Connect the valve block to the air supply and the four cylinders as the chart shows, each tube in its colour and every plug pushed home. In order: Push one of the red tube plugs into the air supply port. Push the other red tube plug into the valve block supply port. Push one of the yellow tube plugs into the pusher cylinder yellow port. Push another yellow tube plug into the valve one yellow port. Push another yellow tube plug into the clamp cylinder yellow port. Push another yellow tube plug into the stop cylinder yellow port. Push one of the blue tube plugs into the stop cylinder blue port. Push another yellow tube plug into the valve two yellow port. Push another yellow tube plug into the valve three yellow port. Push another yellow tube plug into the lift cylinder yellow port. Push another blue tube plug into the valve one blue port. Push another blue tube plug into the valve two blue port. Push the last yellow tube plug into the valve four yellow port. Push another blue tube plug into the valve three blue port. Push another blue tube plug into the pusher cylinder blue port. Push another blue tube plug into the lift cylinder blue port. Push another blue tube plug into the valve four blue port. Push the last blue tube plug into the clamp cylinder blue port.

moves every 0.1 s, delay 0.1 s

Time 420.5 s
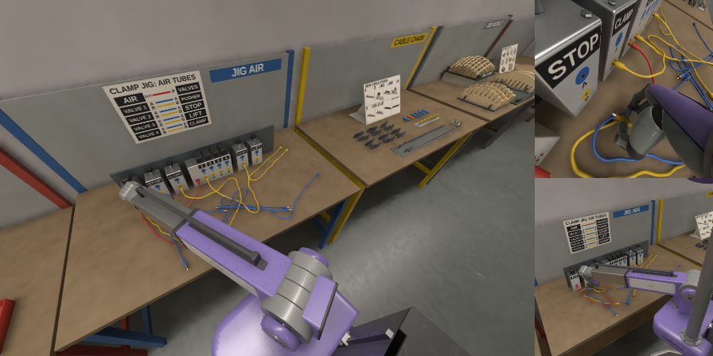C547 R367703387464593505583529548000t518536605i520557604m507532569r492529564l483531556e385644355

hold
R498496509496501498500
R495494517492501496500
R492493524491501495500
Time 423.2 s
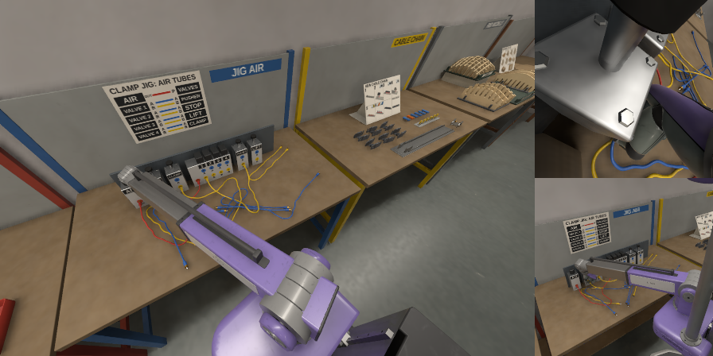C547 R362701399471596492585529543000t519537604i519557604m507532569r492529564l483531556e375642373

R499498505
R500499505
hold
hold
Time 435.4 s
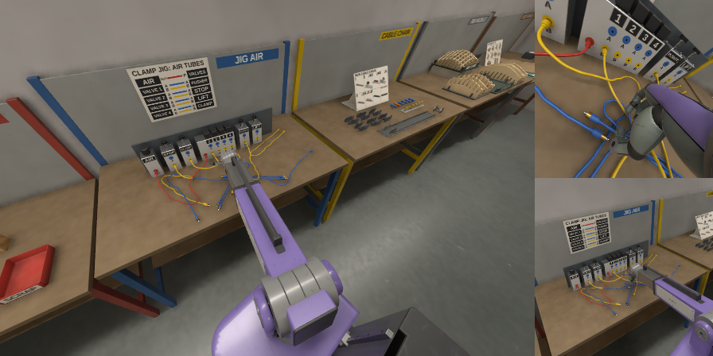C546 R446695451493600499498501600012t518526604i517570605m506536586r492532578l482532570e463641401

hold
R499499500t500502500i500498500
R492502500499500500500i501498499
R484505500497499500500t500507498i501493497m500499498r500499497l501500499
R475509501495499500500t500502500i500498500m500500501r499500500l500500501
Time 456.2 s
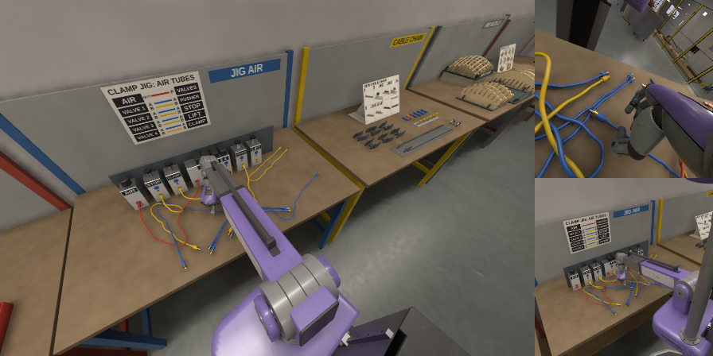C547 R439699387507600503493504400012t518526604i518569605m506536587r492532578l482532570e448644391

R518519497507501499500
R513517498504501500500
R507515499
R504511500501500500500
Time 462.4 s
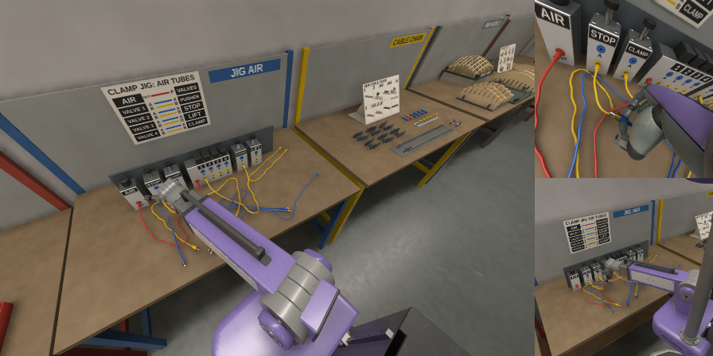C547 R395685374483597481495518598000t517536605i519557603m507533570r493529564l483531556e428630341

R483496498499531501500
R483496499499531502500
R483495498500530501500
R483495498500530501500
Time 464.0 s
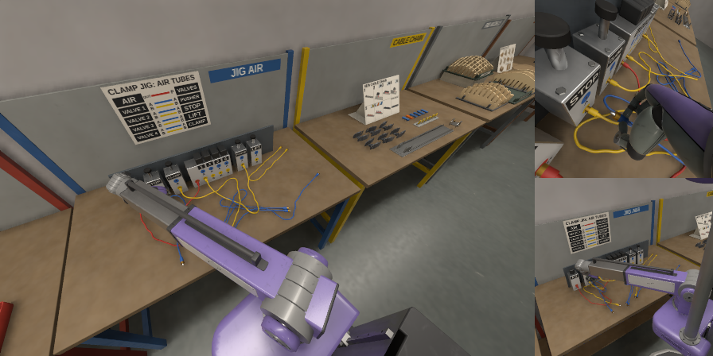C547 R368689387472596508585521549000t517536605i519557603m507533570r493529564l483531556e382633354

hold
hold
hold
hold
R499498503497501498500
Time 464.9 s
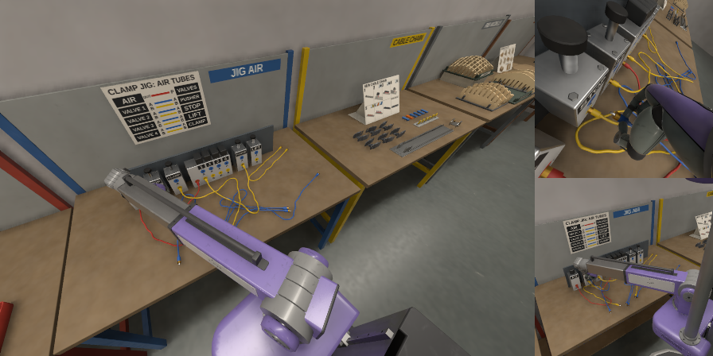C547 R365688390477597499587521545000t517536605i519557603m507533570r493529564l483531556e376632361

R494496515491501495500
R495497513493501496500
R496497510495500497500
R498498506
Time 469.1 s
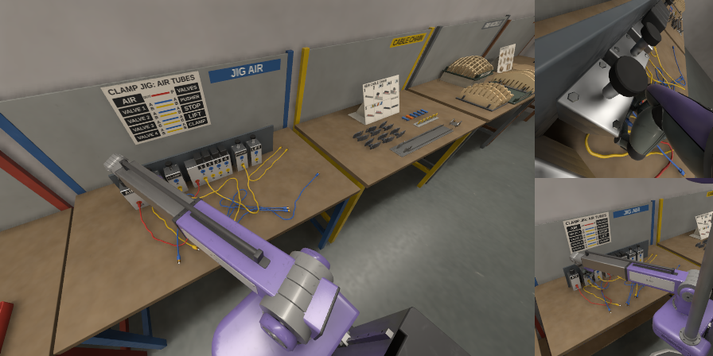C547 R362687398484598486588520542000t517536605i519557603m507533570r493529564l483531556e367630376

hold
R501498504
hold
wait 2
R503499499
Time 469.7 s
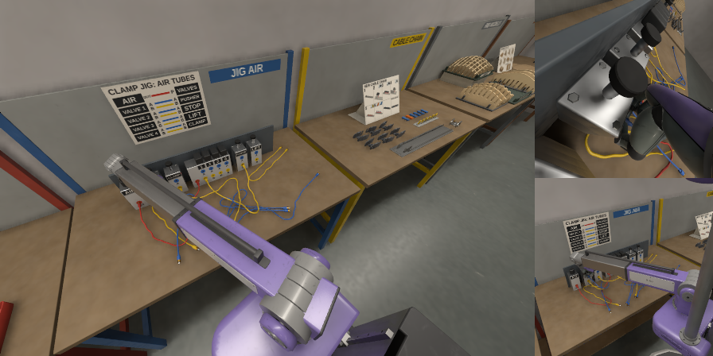C547 R362687399484598486588520542000t516536605i519557603m507533570r493529564l483531556e368630377

R505499494
R505499494
hold
hold
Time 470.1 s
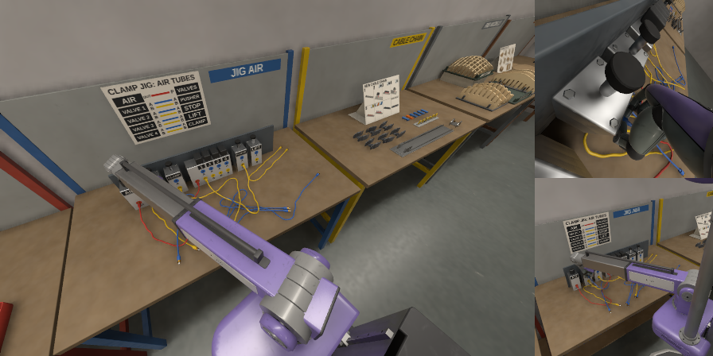C547 R363687397484598486588520542000t518536605i519557603m507533570r493529564l483531556e369630374

R503498498
hold
hold
hold
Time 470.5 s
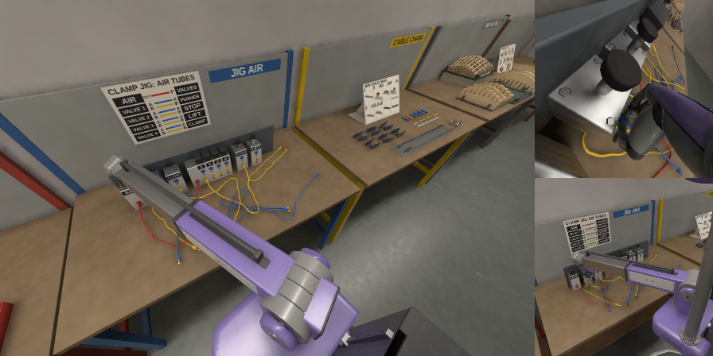C547 R363687396484598486588520542000t519536605i519557603m507533570r493529564l483531556e369630374

hold
hold
hold
R504500494504500502500
R507501488508499504500
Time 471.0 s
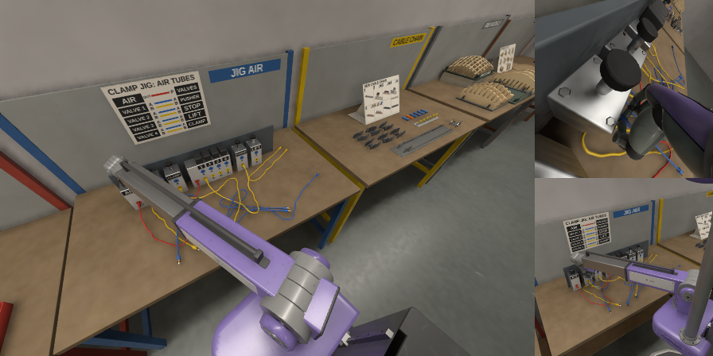C547 R363687396484598487588520542000t519536605i519557603m507533570r493529564l483531556e369630373

R510501481513499507500
R512501479514499508500
R510502480513499508500
R508502485510499506500
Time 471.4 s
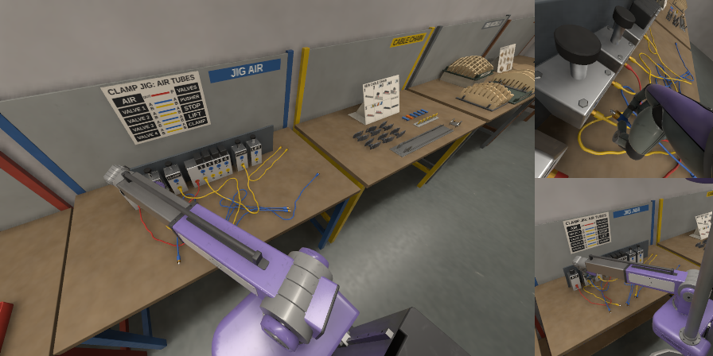C547 R366688389475597503586521547000t519536605i519557603m507533570r493529564l483531556e378632359

R505501492
R503499497
hold
hold
R500498502497498499500
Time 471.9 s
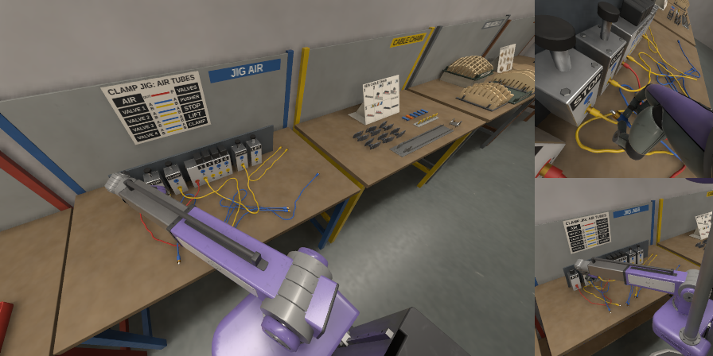C547 R367688388472596507585521548000t519536605i519557603m507533570r493529564l483531556e381633354

R499497506494497497500
R497496510492497496500
R496496512492497495500
R495497512492496495500
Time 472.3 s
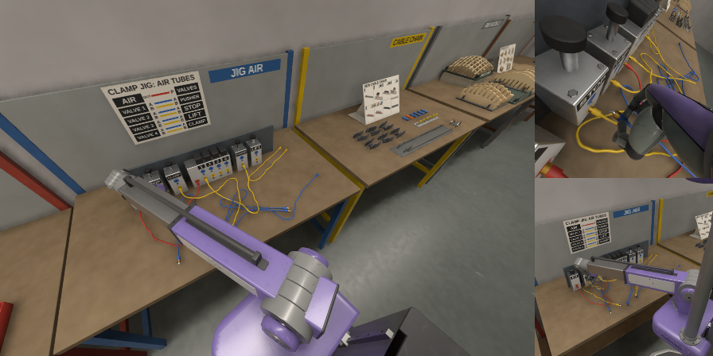C547 R366688390476597500584521550000t519536605i519557603m507533570r493529564l483531556e377632361

R496497512492496495500
R497498510494497497500
R499498508496498498500
R500499505
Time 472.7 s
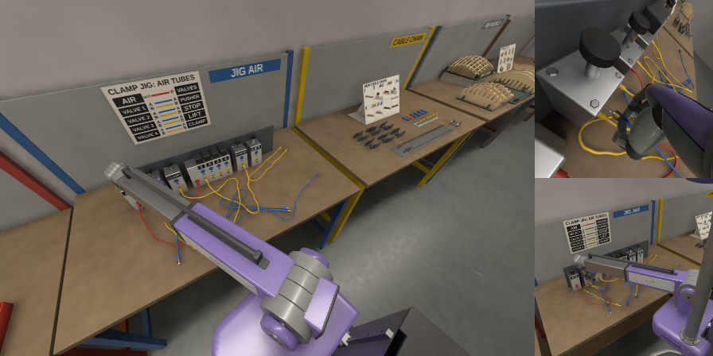C547 R364687393482598490583521551000t519536605i519557603m507533570r493529564l483531556e373631368

hold
R501499501t501517489
hold
hold
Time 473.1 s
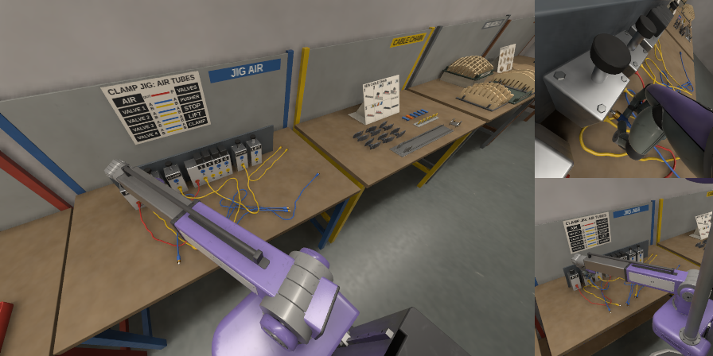C547 R364687394482598489583521552000t519536605i519557603m507533570r493529564l483531556e373631369

hold
hold
R502498500
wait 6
R501498501
R499498503
R498499505
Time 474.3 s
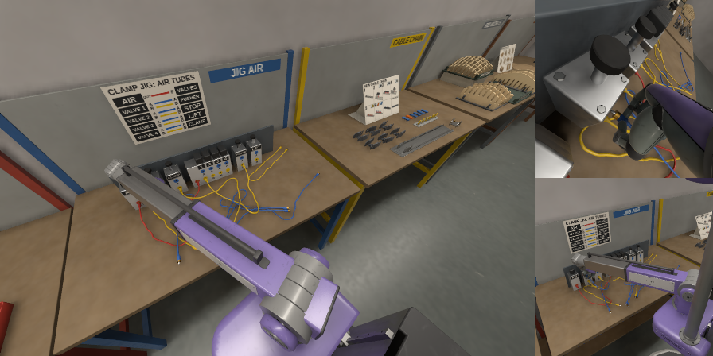C547 R364687395482598489583521552000t519536605i519557603m507533570r493529564l483531556e373631369

R498499505
R499499505
R499498504
R499498504
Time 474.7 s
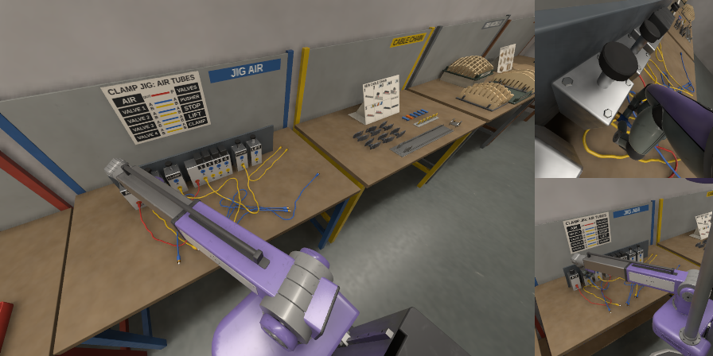C547 R363687397482598489583521552000t519536605i519557603m507533570r493529564l483531556e371631371

R499498504
R499499504
hold
hold
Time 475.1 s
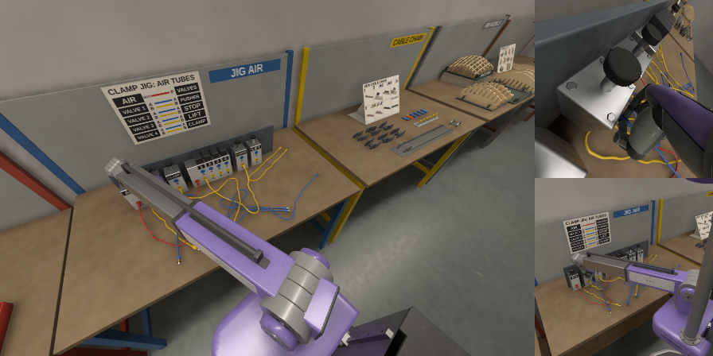C547 R362687398482598489583521552000t518536605i519557603m507533570r493529564l483531556e371631372

R500499501
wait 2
R500499502
R499499503
R499499504498500499500t502516489i504484488
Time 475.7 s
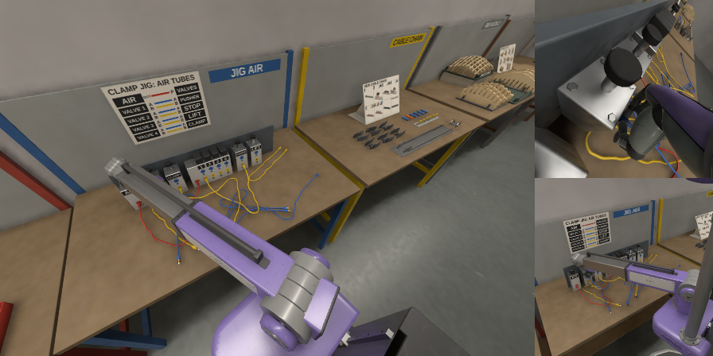C547 R362687398482598489583521552000t518536605i519557603m507533570r493529564l483531556e371631372

R499498504497500498500
R498498504497501499500
R498499503499502500500
R498500503501502501500
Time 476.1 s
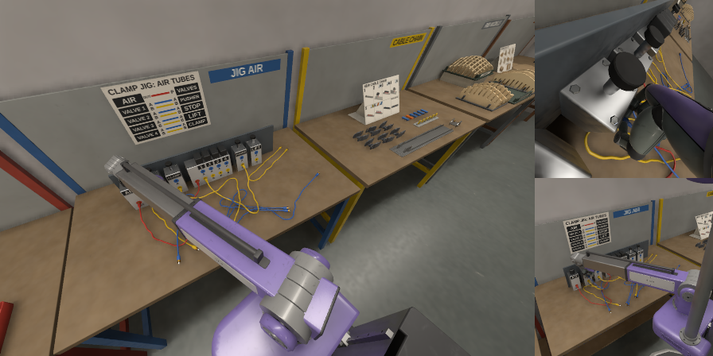C547 R361687398483598487584521550000t517536605i519557603m507533570r493529564l483531556e369630374

R498500503502499501500
R499500504503497502500
R499500505503495502500
R499501504503497502500
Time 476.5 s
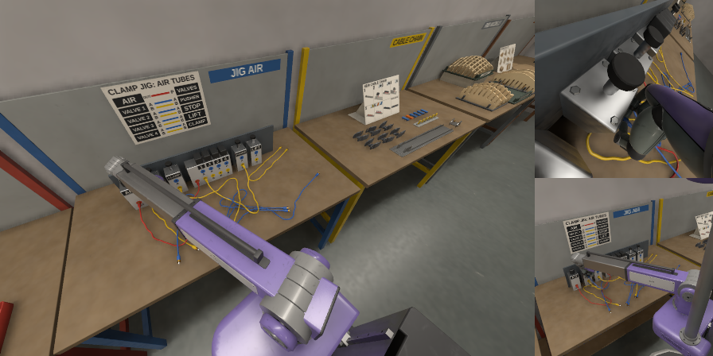C547 R361687399482598489583521552000t517536605i519557603m507533570r493529564l483531556e370631373

R498500503502500501500
R498500503501503501500
R498499503498502499500
R498499504497500498500
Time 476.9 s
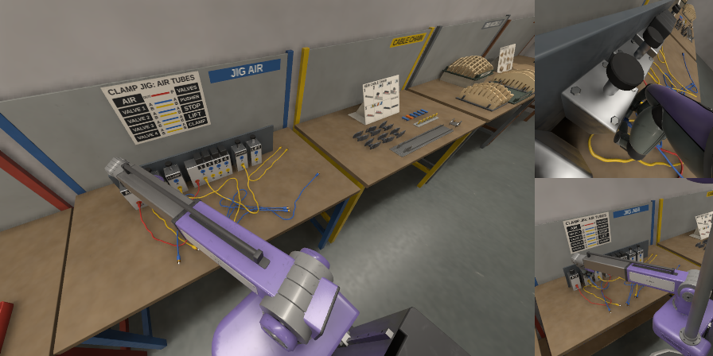C547 R361687399481598491583521551000t517536605i519557603m507533570r493529564l483531556e370631373

hold
hold
hold
R501499499
R504499496
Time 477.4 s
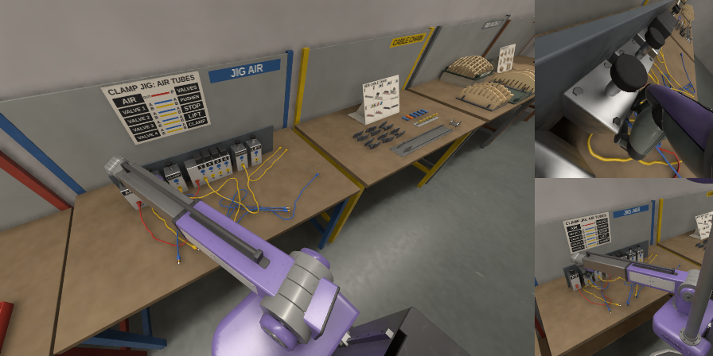C547 R361687399482598489583521551000t517536605i519557603m507533570r493529564l483531556e369631373

R504499496
hold
hold
R502498499
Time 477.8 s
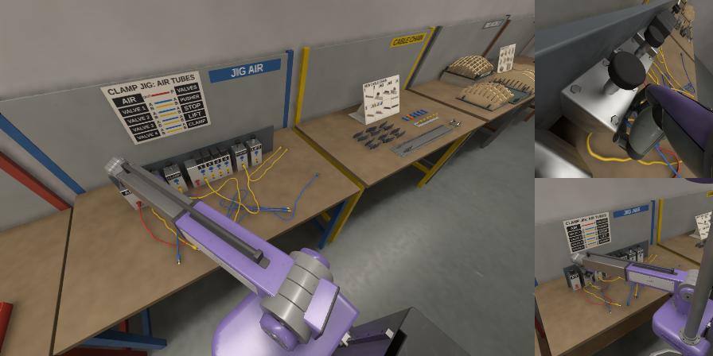C547 R362687398482598489583521552000t519536605i519557603m507533570r493529564l483531556e371631372

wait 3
Rt500514492i503487491
Rt500506497i501494497
R503499498t500499500i500501500r500500499
R503499497r500500499
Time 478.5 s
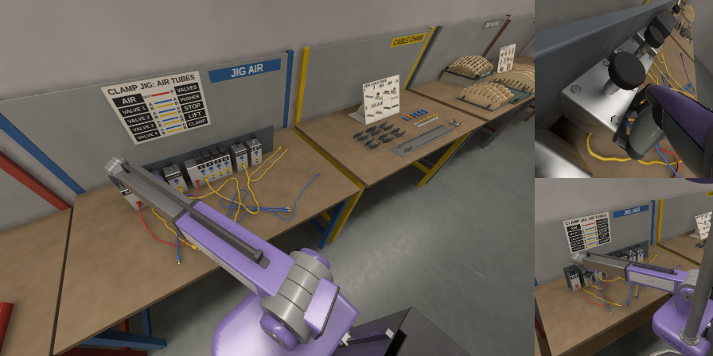C547 R362687398483598489583521552000t519535606i519557603m507533570r493529564l483531556e371631372

Rt500499499i500501500r499500500
Rr499500500
Rt500498499i500502500r500500499
R501499500t499494500i499507501m500500503r500500503l500500502
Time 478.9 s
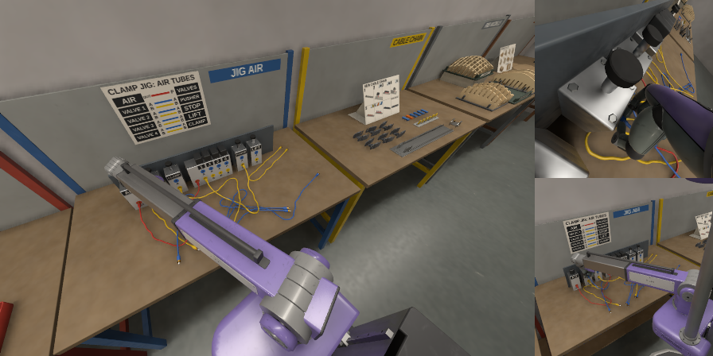C547 R362687398483598489583521552000t519534605i519559604m507533570r492529565l483531556e371631372

Rt497491499i498512501m500500507r500501507l499500505
Rt498493501i498509502m499501511r499501506l499501510
Rt499497499m499502511r499502509l499501507
Rm499503509r499502507l500501507
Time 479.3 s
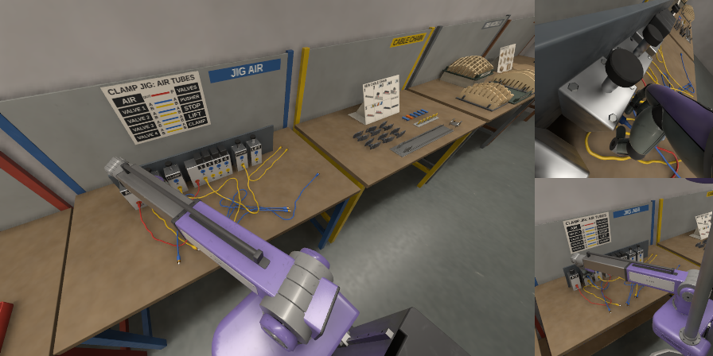C547 R362687398483598489583521552011t517525605i517569605m507533578r492530571l482531563e371631372

Rt500501499i500499500m500503505r500501504l500501502
Rm500501503r500501503l500501505
R501497500m500501502
R502491498m500501502
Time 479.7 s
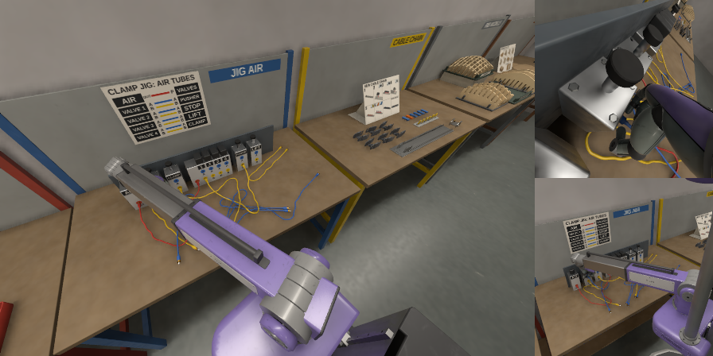C547 R362687398483598489583521552012t517526604i517569606m506535585r492531577l482532568e371631372

R504483496
R508475490500497500500
R513471484500492500500
R515479481500484500500
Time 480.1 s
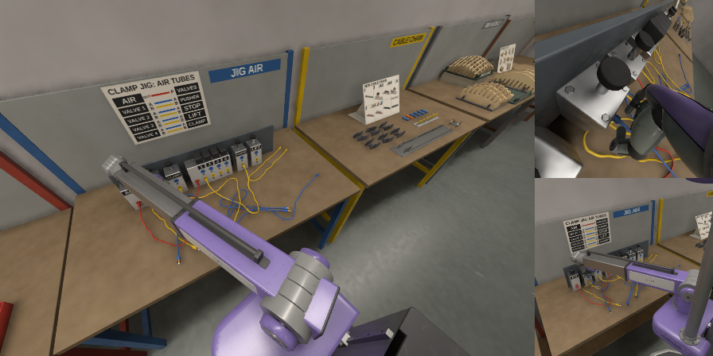C547 R363681396483598489582521553011t517526604i517569606m506536587r491532578l482532570e373624368

R515491482501477500500
R514501485502472499500
R514504486502471499500
R514504486502470500500
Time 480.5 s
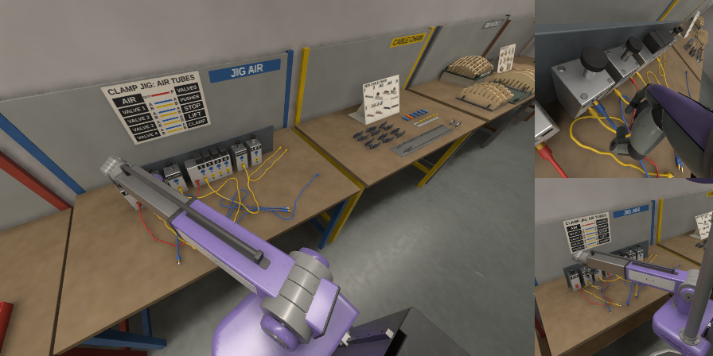C547 R368678389488598485563519575011t517526604i517569606m506536587r491532578l482532570e383623359

R514504486502470500500
R513504487502471500500
R513505487502471500500
R513505487501471501500
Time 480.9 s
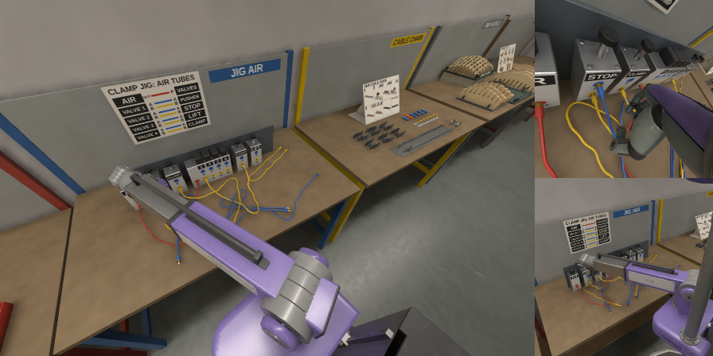C547 R373680384494599484530517594011t517526604i517569606m506536587r491532578l482532570e394625351

R513506486501471501500
R513505486502470501500
R513505486502471501500
R513505486502470502500
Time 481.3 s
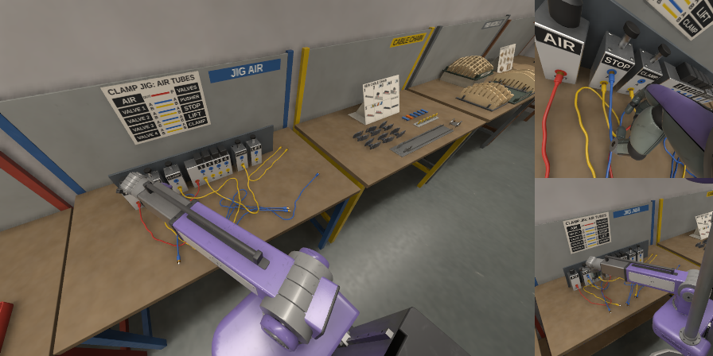C547 R378683379500599485492515599011t517526604i517569606m506536587r491532578l482532570e407628345

R513506487501471502500
R513506487501471502500
R513505487501471501500
R513505486501470502500
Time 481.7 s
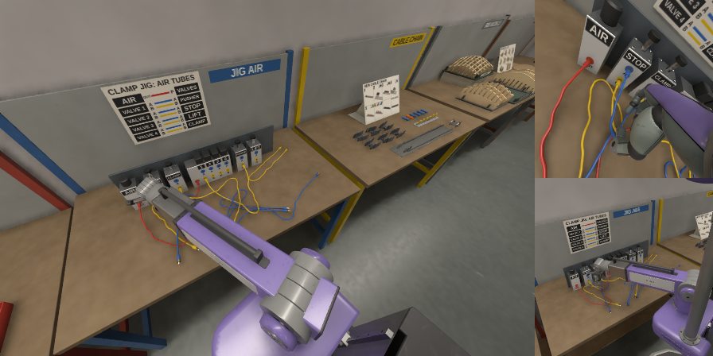C547 R382685374503599487456513589011t517526604i517569606m506536587r491532578l482532570e418630343

R513505487501470502500
R513506487500471502500
R512506486500470502500
R512506486500470502500
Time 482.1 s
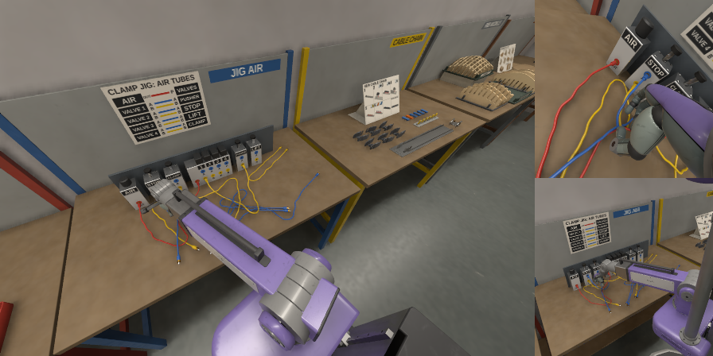C547 R386687369506599491425511566011t517526604i517569606m506536587r491532578l482532570e428632343

R512504486500470502500
R513504487500471502500
R513505486499470502500
R513506486499470502500
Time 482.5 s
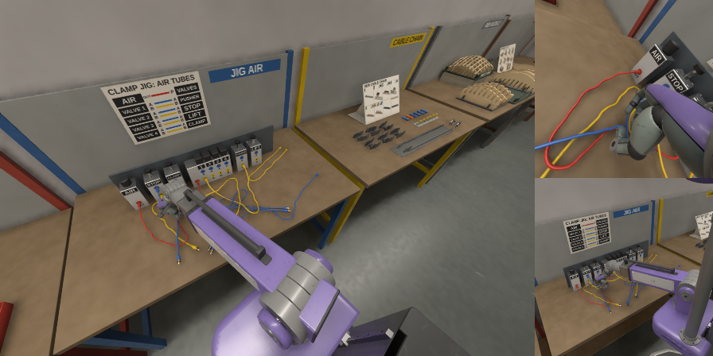C547 R391689364506600494406508533011t517526604i517569606m506536587r491532578l482532570e435634346

R513506486499470502500
R513506486499470502500
R513506486499470501500
R512506486498470501500
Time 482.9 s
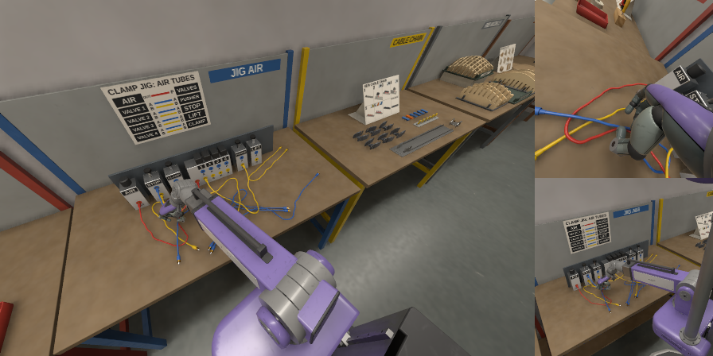C547 R395692359506600496400506495011t517526604i517569606m506536587r491532578l482532570e438637349

R512506485498470501500
R512506486498470501500
R513506486498470501500
R513506486498470500500
